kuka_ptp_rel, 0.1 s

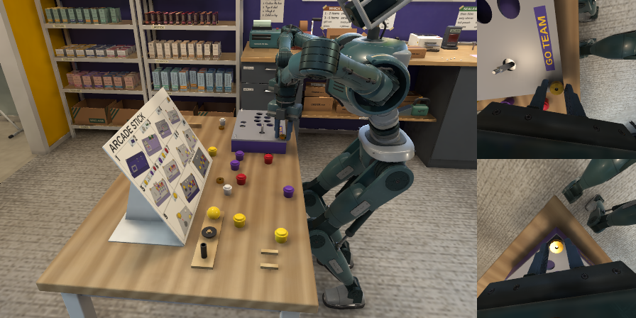R joints 101 41 -102 130 -86 81 -151, 322 -120 74, 0 0 -100, -86 52 0, 32. L joints 122 41 -125 133 -80 66 151, 321 152 71, 0 0 -100, -93 36 0, 32. Torso joints 325. Base. Camera 378 1232 572, 8 -87 -49, -100 -10 0

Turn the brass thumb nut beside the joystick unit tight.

R: PTP_REL {A1 0.29, A2 -0.07, A3 -0.45, A4 -0.05, A5 0.01, A6 -0.36, A7 -0.33}
L: PTP_REL {A1 -0.08, A2 -0.02, A3 -0.04, A4 -0.02, A5 -0.09, A6 -0.05, A7 0.02}
